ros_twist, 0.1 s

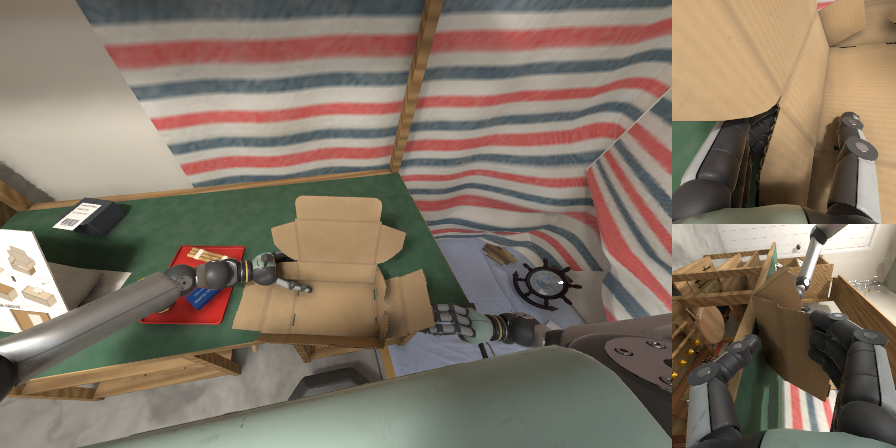R 252 -264 794, 22 97 1, 0 0 100, 55, tips 0 -37 145, 23 35 147, 0 35 147, -23 35 147. L 480 27 776, 14 -94 -32, -96 -4 -29, 61, tips 0 74 146, 23 2 142, 0 -5 146, -23 -3 145. Base. Head -10 50. Camera 127 -14 1379, 63 -11 -77, -17 -99 0

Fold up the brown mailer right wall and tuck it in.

right_twist: {linear: {x: 0.000, y: 0.000, z: 0.000}, angular: {x: 0.00, y: 0.00, z: 0.00}}
right_gripper: {position: 0.055}
right_thumb: {thumb_x: 0.000, thumb_y: 0.000, thumb_z: 0.000}
right_index: {index_x: 0.000, index_y: 0.000, index_z: 0.000}
right_middle: {middle_x: 0.000, middle_y: 0.000, middle_z: 0.000}
right_ring: {ring_x: 0.000, ring_y: 0.000, ring_z: 0.000}
left_twist: {linear: {x: 0.000, y: 0.000, z: 0.000}, angular: {x: 0.00, y: 0.00, z: 0.00}}
left_gripper: {position: 0.062}
left_thumb: {thumb_x: 0.000, thumb_y: 0.000, thumb_z: 0.000}
left_index: {index_x: 0.000, index_y: 0.000, index_z: 0.000}
left_middle: {middle_x: 0.000, middle_y: 0.000, middle_z: 0.000}
left_ring: {ring_x: 0.000, ring_y: 0.000, ring_z: 0.000}
cmd_vel: {linear: {x: 0.000, y: 0.000}, angular: {z: 0.00}}
head: {pan: 0.00, tilt: 0.00}
